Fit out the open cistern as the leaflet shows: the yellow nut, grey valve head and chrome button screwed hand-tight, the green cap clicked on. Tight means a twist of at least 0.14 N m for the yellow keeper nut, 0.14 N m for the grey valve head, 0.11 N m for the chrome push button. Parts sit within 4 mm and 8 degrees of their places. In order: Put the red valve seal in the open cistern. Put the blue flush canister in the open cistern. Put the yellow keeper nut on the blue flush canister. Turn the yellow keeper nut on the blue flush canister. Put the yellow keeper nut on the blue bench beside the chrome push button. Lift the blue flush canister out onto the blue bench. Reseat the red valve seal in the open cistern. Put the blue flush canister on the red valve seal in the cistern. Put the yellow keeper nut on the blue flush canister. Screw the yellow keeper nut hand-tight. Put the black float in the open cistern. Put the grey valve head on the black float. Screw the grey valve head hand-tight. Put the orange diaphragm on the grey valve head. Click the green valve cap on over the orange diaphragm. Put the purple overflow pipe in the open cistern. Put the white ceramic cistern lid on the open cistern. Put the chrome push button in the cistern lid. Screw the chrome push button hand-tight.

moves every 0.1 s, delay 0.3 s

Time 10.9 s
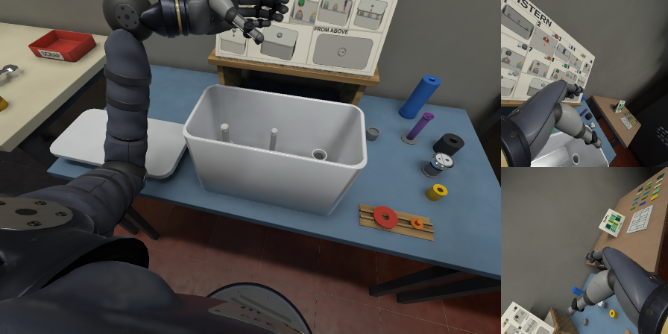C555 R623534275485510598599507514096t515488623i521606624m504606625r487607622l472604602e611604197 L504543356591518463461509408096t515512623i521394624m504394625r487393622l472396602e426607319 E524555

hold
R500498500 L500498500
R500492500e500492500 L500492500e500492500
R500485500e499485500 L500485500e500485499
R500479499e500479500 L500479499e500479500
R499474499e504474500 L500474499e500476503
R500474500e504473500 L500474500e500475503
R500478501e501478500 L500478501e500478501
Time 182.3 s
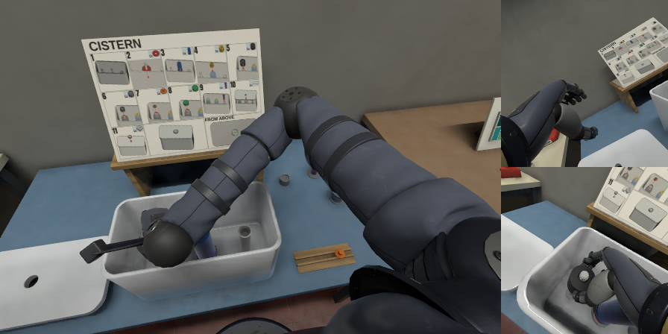C550 R437633305468594490466499594049t515513624i524577626m506577625r490542556l478541551e518566339 L369578276512581558508557419065t515494624i521414626m504413626r487413622l473413610e387577156 E474549

R500500500
Rt501514499i499492499m500494499r500501500l500501500
Rt500505500i500497500m500498500
R500499500t500499500i500501500m500501500r500499500l500499500
Rt500498500i500502500m500502500r500499500l500499500
R500496500t500497500i500503500m500503500
R500484500t500496500i500504500m500504500
R500470501t500495500i500508500m500507500r500499504l500500503e501479503
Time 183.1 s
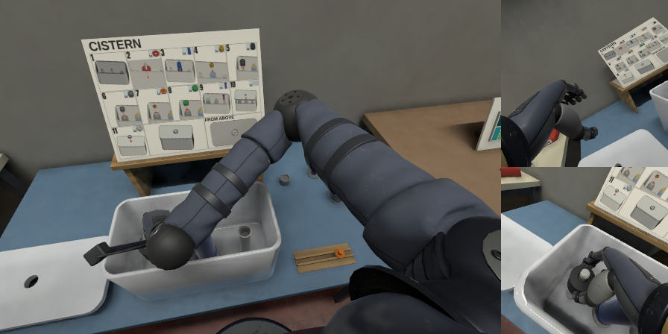C550 R437633305468594490466499594052t515511624i524578626m506578625r490542556l478541551e518567339 L369578276512581558509557419065t515494624i521414626m504413626r487413622l473413610e387577156 E474549

R500457502500499500500t500497500m500506500l501499503e505470505
R500449506500498500500r500499507l501499506e510466506
R504447516499495500500e525465507
R510448526499492499500r500500504l501499504e541465509
R522455533500491499500r500500502l500500502e553471507
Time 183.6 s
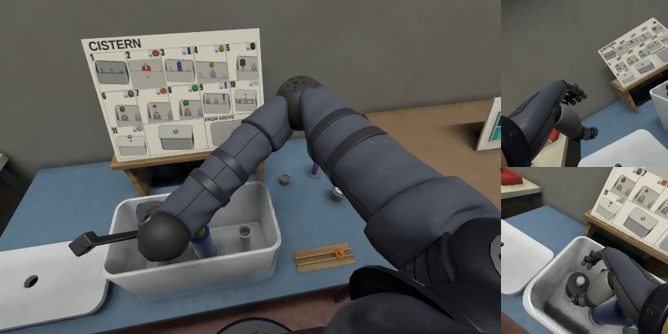C550 R437619306468594490465499594065t515506624i524586626m506586625r490540560l478540554e520555340 L369578276512581558508557419065t515494624i521414626m504413626r487413622l473413610e387577156 E474549

R534464536500491498500t500501500l500500501e564477504
R544474535501493498500r500500501e569484499
R550482532501495497500e571491494
R553489530501497496500e567496488
R554493528502498496500e565500483
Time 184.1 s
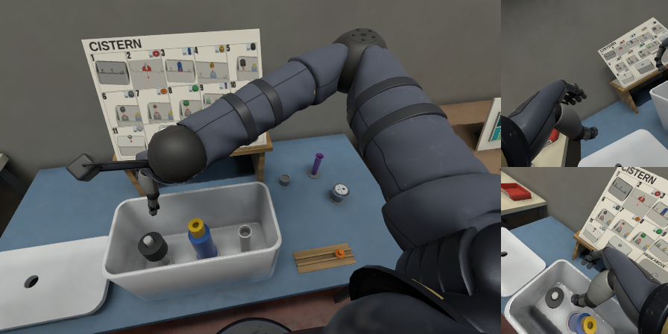C550 R448595321472595485453500588065t515506624i524587626m506587625r490540565l478539559e549541343 L369578276512581558509557419065t515494624i521414626m504413626r487413622l473413610e387577156 E474549

R556497527502499496500e563504478
R557500526502500496500e560507473
R556503526503501495500
R555505526503501495500
R554508527502502495500
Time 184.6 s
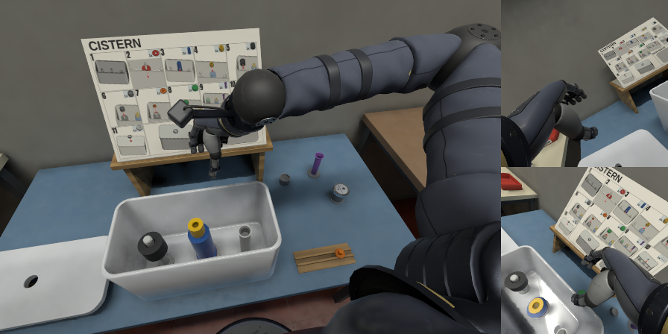C550 R478591337479597487449500586065t515507624i524587626m506587625r490540566l478539559e584542333 L369578276512581558509557419065t515494624i521414626m504413626r487413622l473413610e387577156 E474549

R554511529503503495500
R552515531503503494500
R548518533503503494500
R542524535503503494500
R536530538503503494500
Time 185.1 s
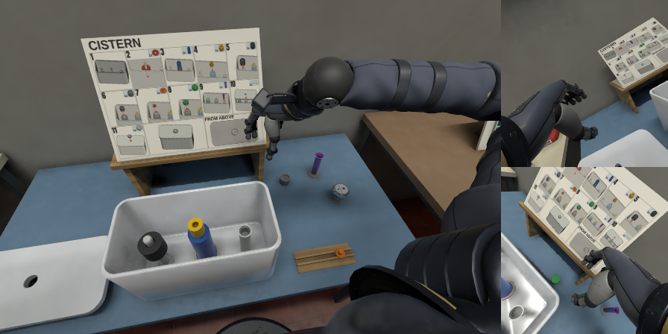C550 R507595352487599493452500588065t515507624i524587626m506587625r490540566l478539559e607549315 L369578276512581558509557419065t515494624i521414626m504413626r487413622l473413610e387577156 E474549

R525539539503503494500e497502503
R514546536503503495500e489501513
R504551526502502497500e486503517
R499554516502501498500
R498552507
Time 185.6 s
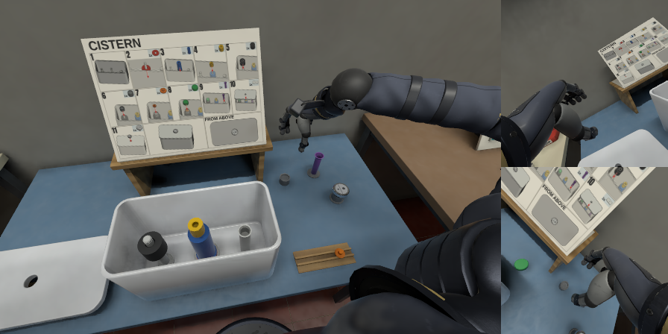C550 R526612372497600498457500590065t515507624i524587626m506587625r490540566l478539559e609553313 L369578276512581558508557419065t515494624i521414626m504413626r487413622l473413610e387577156 E474549

R498549501
R499547499
R499545499
R499540499
R499532499
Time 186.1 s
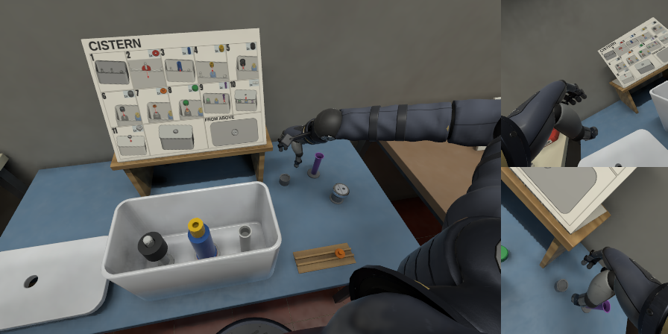C550 R527639378500600500458500591065t515507624i524587626m506587625r490540566l478539559e602558321 L369578276512581558509557419065t515494624i521414626m504413626r487413622l473413610e387577156 E474549

R499517500
R499505500500500500500
hold
hold
R500507499t500503500i500498500m500497500e496501503
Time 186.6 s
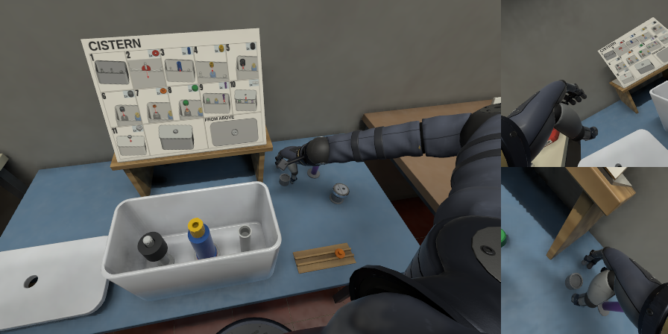C550 R527655377500600500458500591065t515507624i524587626m506587625r490540566l478539559e598564323 L369578276512581558509557419065t515494624i521414626m504413626r487413622l473413610e387577156 E474549

R500515498i500497500e493504505
R499518499
R500516499t500502500i500501500
R500509500t500508500i499498500m500496500r500500499l501500499
Rt500503500i500499500m500498500r500501500l501500500
